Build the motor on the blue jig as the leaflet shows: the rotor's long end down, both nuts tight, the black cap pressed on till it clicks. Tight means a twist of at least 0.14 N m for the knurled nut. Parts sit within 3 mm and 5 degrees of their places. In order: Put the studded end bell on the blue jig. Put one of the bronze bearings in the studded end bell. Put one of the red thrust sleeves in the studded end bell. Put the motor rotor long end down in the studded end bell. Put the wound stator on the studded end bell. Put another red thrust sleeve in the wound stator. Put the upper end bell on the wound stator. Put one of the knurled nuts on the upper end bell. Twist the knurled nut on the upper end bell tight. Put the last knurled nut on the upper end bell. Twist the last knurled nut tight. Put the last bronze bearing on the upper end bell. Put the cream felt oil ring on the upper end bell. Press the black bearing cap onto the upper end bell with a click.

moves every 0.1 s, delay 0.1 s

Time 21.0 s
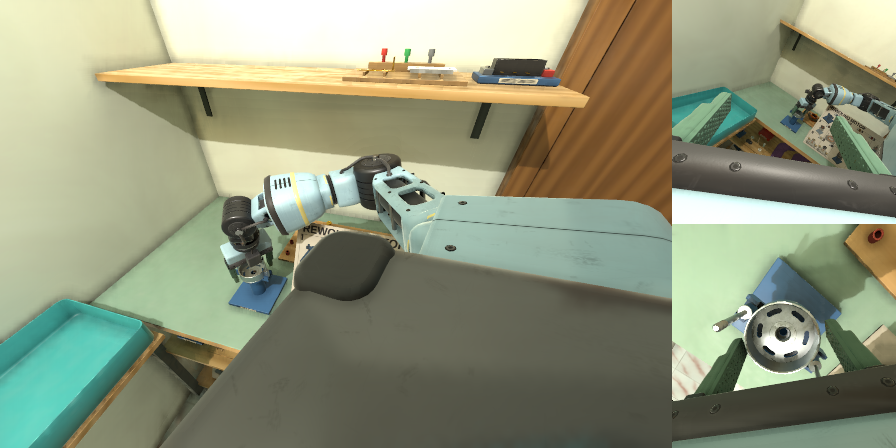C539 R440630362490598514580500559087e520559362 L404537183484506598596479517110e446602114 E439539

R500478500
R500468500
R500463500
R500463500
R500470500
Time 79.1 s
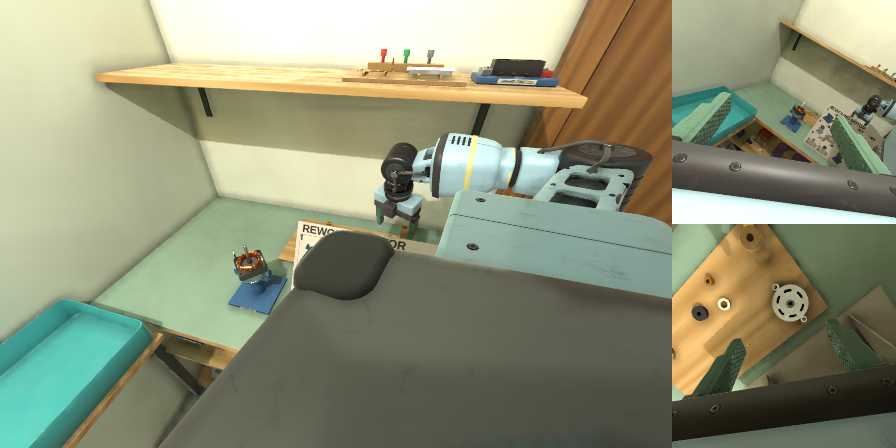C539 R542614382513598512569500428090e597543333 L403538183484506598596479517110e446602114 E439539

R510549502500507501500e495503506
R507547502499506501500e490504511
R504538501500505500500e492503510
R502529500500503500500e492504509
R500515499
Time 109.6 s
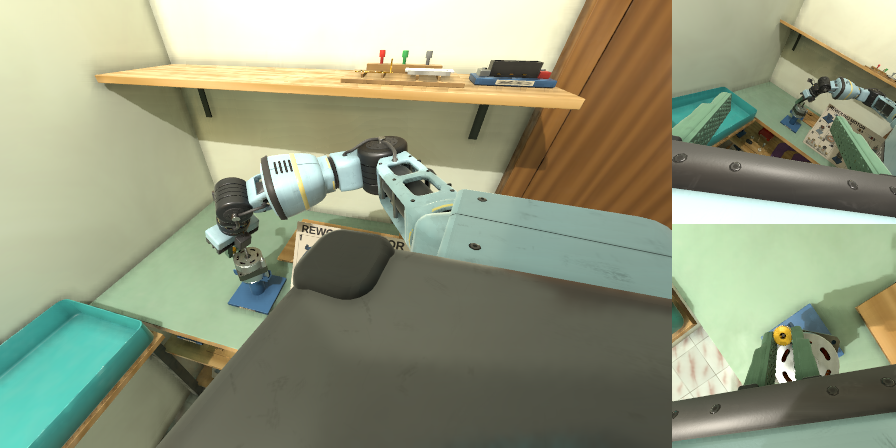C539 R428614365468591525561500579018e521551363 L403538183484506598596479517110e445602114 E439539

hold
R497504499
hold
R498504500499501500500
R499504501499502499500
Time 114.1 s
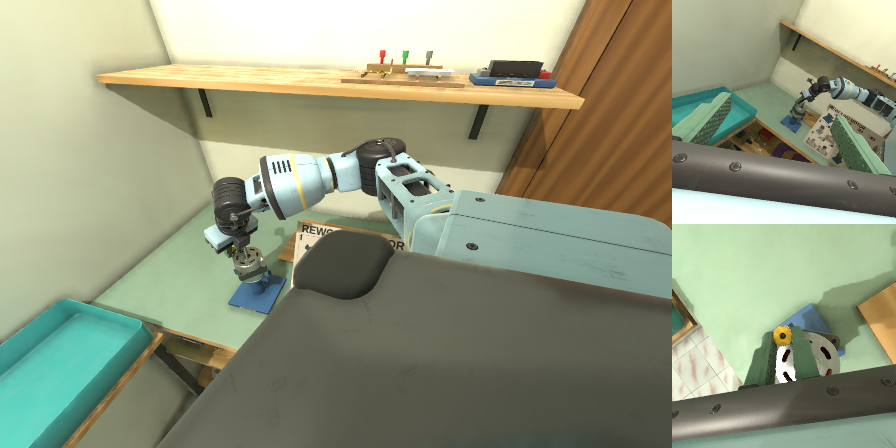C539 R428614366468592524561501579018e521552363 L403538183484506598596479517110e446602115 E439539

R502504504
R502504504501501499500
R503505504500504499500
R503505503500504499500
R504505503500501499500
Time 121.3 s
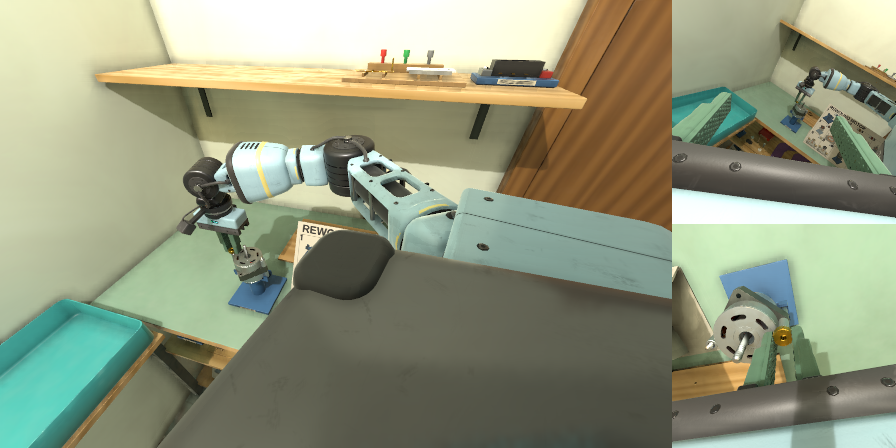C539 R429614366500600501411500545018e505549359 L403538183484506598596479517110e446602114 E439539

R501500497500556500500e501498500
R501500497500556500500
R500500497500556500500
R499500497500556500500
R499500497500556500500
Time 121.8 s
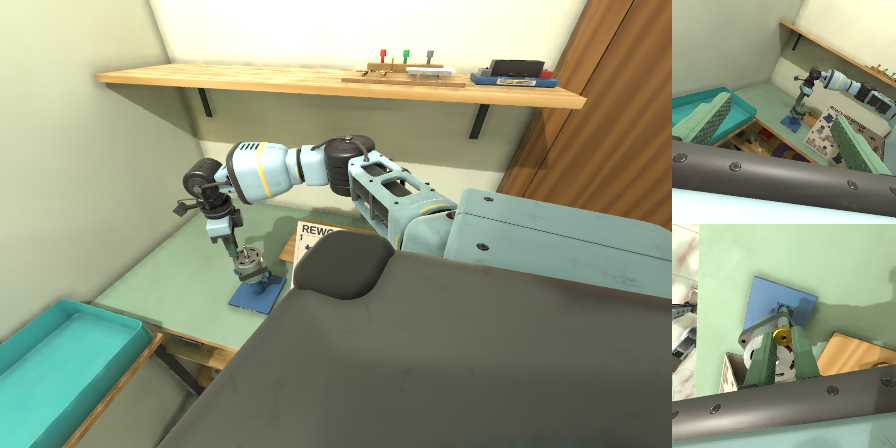C539 R429614365501600500494500600018e505549359 L403538183484506598596479517110e446602114 E439539

R498500497500556500500
R497500497500556500500e498497499
R497500498500556500500
R497500499500556501500
R496500499500556501500
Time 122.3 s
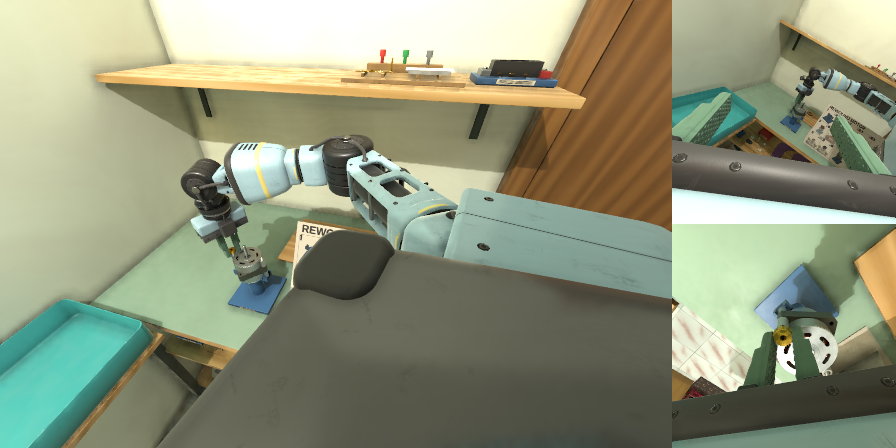C539 R428614365501600500583499556018e504549359 L403538183484506598596479517110e446602114 E439539

R496500500500556500500
R496500500500556500500
R496500501500556500500
R497500502500556500500e498497499
R497500502501556500500
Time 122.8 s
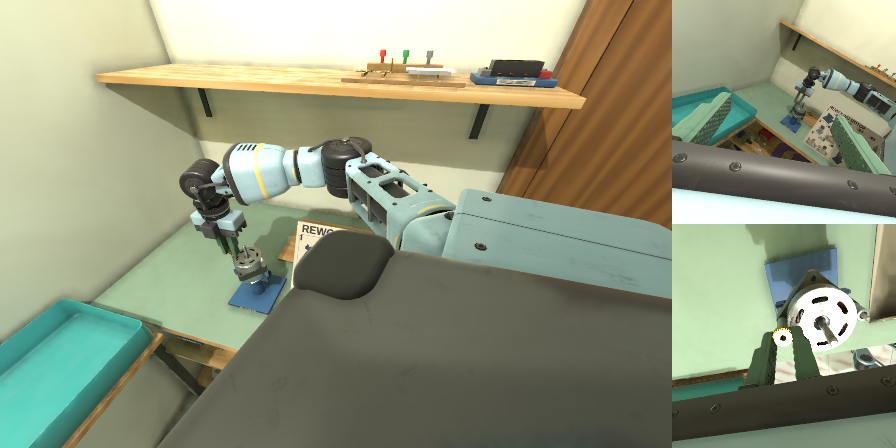C539 R427614365501600499590499456018e503549359 L403538183484506598596479517110e446602114 E439539

R498500502501557500500
R498500503500553501500
R499500502500533501500
hold
R499500501500502500500
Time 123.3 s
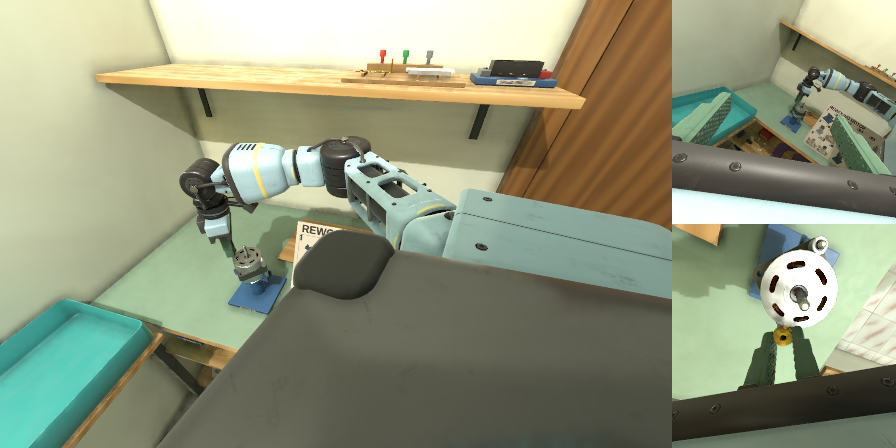C539 R427614365500600499530500405018e503549359 L403538183484506598596479517110e446602114 E439539

hold
hold
R500500501501475500514
R500500502501451500510
R500499502500441500500
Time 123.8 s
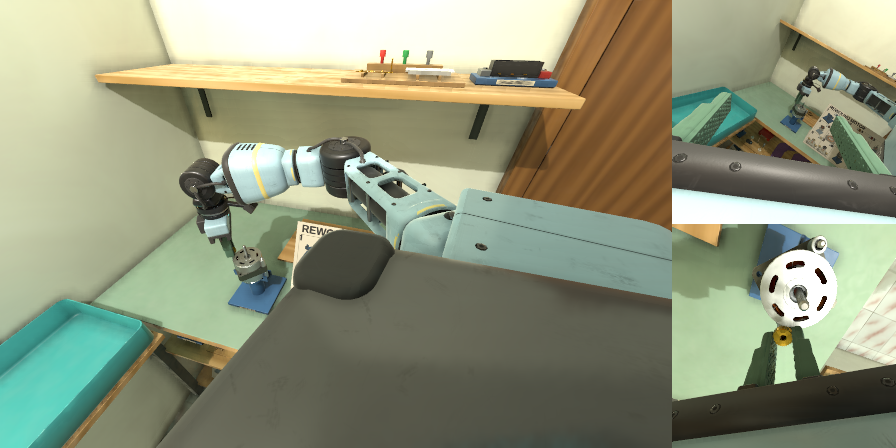C539 R427614366500600500551500414028e503550359 L403538183484506598596479517110e446602114 E439539

R500500500500441500500e499497500
R500500500500440500500
R500499500500440500500
R500500500500441500500
R500500500500441500500
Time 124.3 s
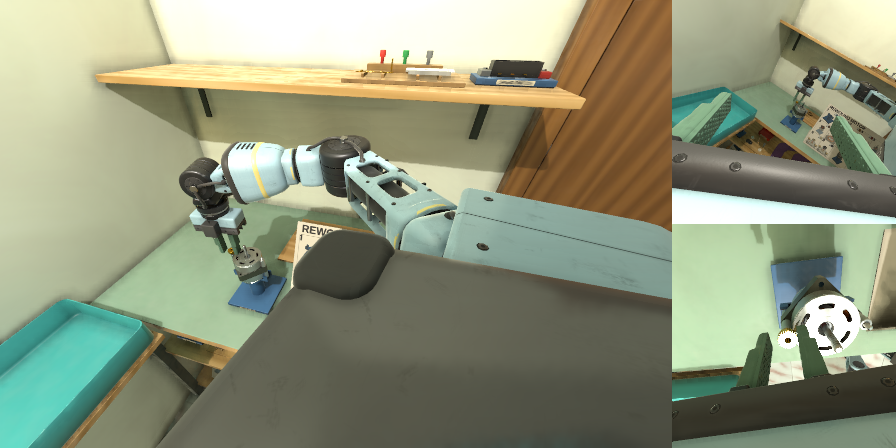C539 R427614366500600500600500507028e503549359 L403538183484506598596479517110e446602114 E439539

R501500501500441500500
R501500501500441500500
R500500500500441500500
R500500500500441500500e501497500
R500500500500441500500
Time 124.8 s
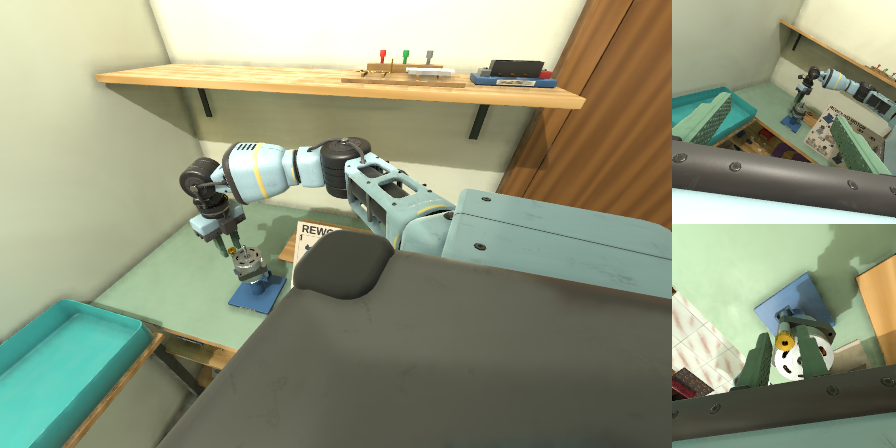C539 R427614366501600500539500592028e503549359 L403538183484506598596479517110e446602114 E439539

R500499501500441500500
R500500500500441500500
R500500500500441500500
R500500500500441500500
R500500500500441500500
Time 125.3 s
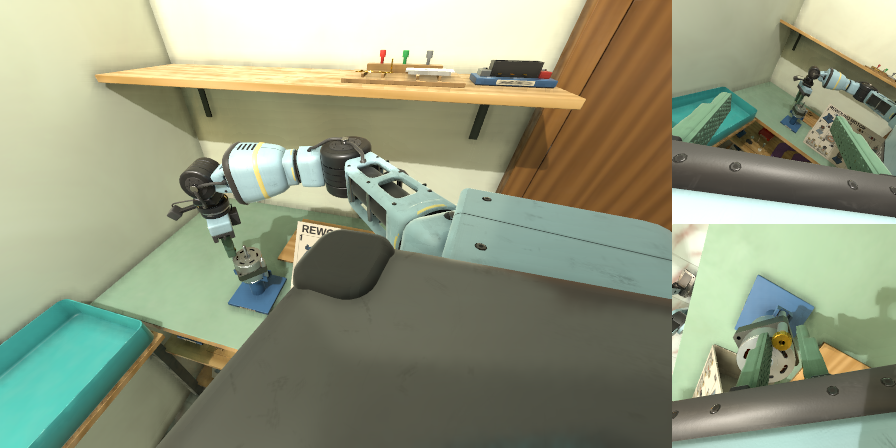C539 R427614366500600501436500577028e503550359 L403538183484506598596479517110e446602114 E439539

R501500500500441500500e500497500
R501500500500441500500
R500499500500441500500
R500501500500441499500
R500500500500441499500
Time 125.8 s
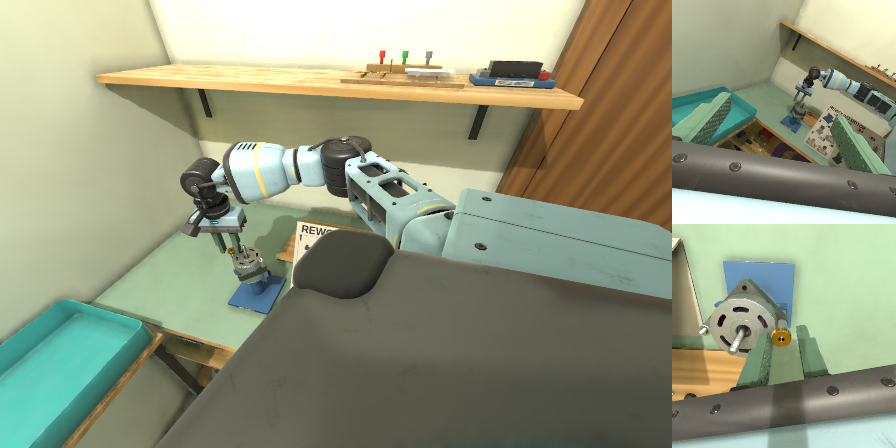C539 R427614366500600501402500478028e503550359 L402539183484506598596479517110e446603114 E439539

R500500500500441500500
R500500500500441500500
R500500500500445500500
R500500500500466500500
R500500500500487500500
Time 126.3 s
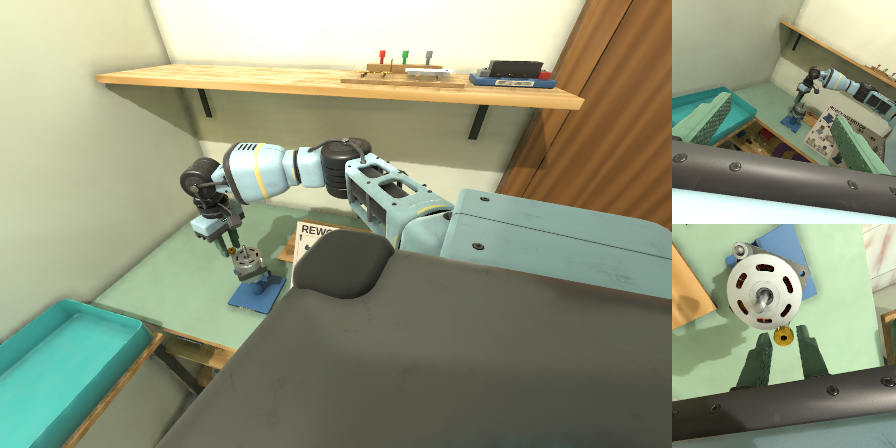C539 R427614366500600500468500405028e503550359 L403539183484506598596479517110e446603114 E439539

Re499496500
hold
hold
R500501501500525500481
R501501501500549500500
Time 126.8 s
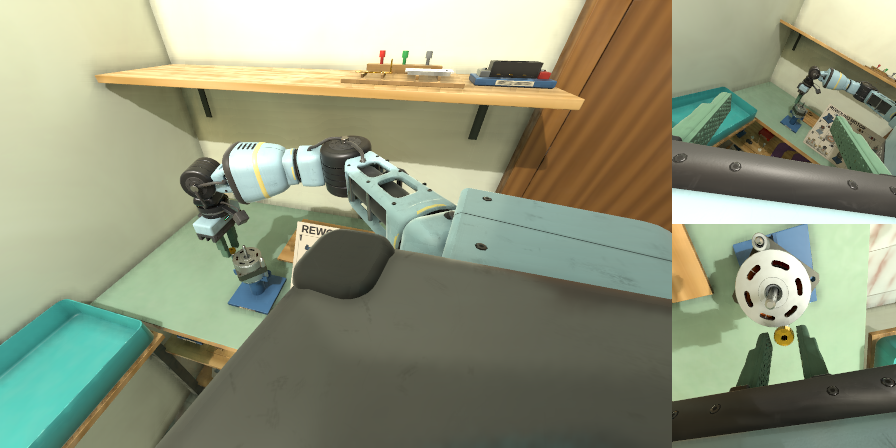C539 R427614366500600500470500405028e503549359 L403539183484506598596479517110e446603114 E439539

R502500500500559500500
R502500500500560500500
R502500500500559500500
R502500499500559500500e502498501
R502500499500559500500
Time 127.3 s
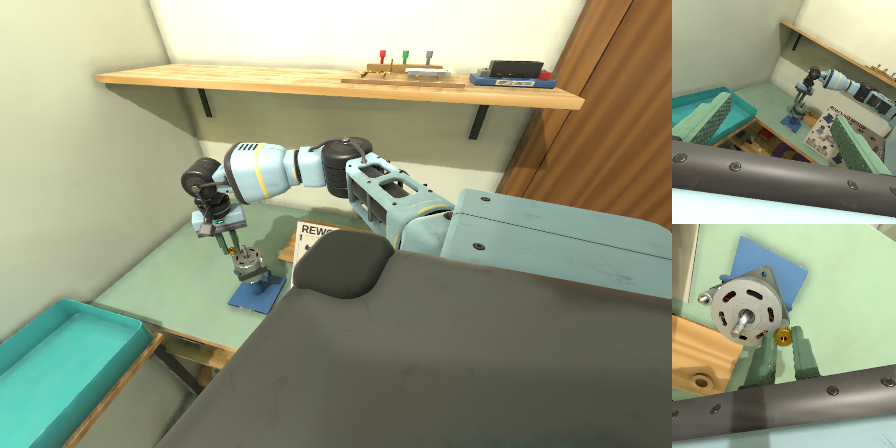C539 R428614366500600501402500482018e504550359 L403539183484506598596479517110e446603114 E439539

R502500498500559500500
R502500498500560500500
R501500498500559500500
R501500498500559501500e501498501
R500500497500559501500
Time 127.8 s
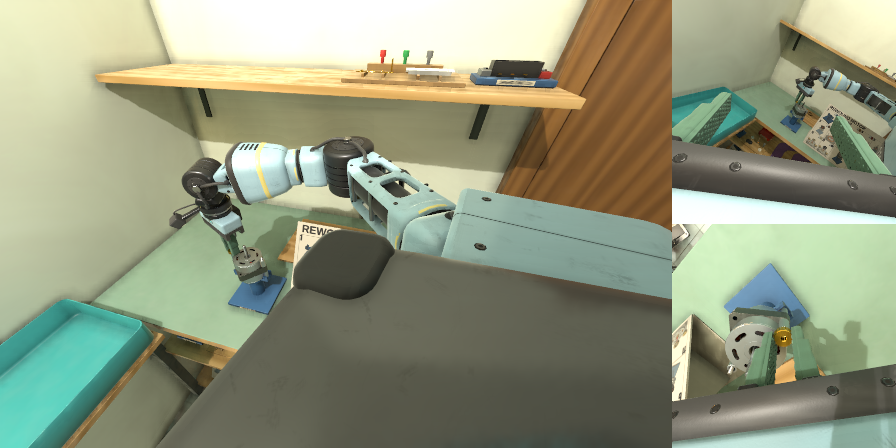C539 R428614366500600501440500580018e505549359 L403538183484506598596479517110e446602114 E439539

R500500497500560500500
R499500497500559500500
R499500497500559501500
R498500497500559501500e499498499
R498500498499559501500
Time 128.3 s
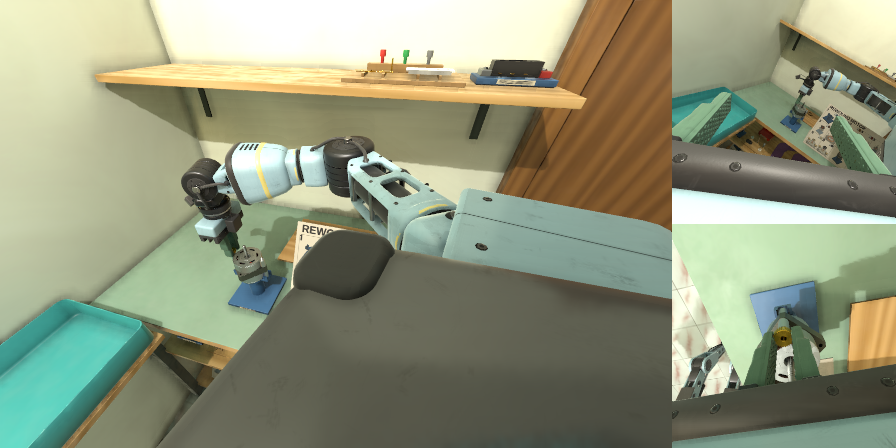C539 R428614365500600501545499590018e505549359 L403538183484506598596479517110e446602114 E439539

R497500498499559500500
R497500499500559500500
R497500499500560501500
R497500500500560501500
R497500500500559501500e498498500
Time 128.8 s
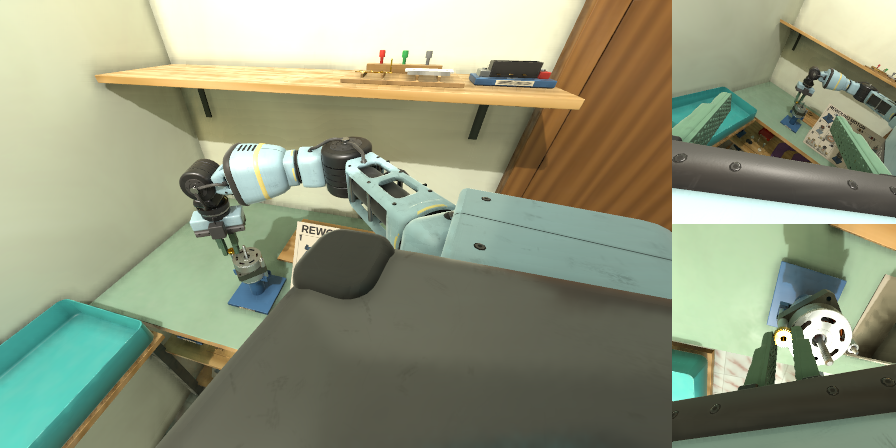C539 R428614365500600500600500500018e504550359 L403538183484506598596479517110e446603114 E439539

R497500501500559501500
R497500501500559501500
R498500502500559501500
R498501502500555501500
R498501502500535501500
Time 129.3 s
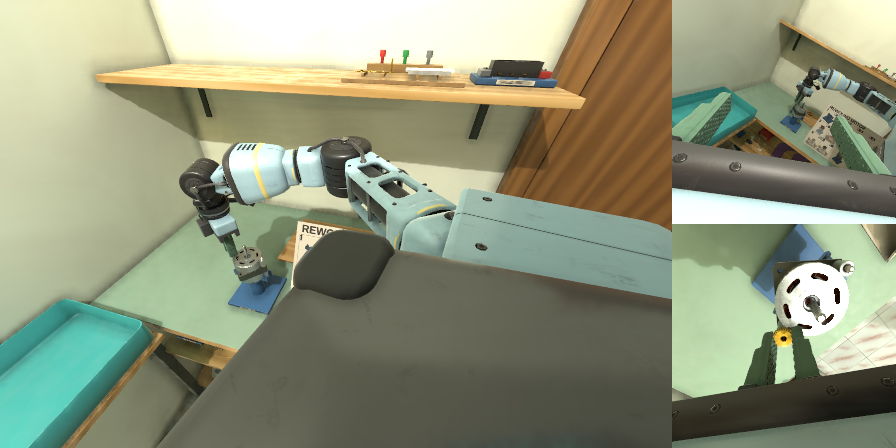C539 R428614365500600500547500412018e503550359 L403538183484506598596479517110e446602114 E439539

R499501501500513501500
hold
hold
R500500500500500500500
hold
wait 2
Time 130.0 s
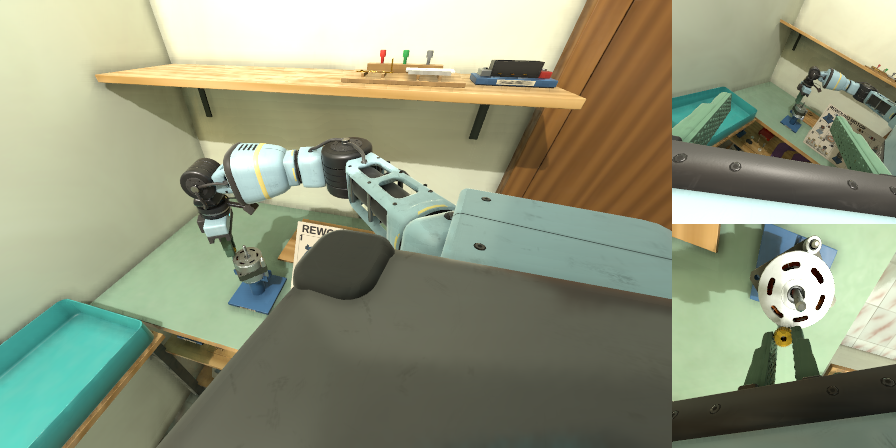C539 R428614365500600500527500404018e504550359 L403538183484506598596479517110e446602114 E439539

R499500501500475500514
R499500501501451500510
R499500502501441500500
R500501501500440500500
R500501500500441500500
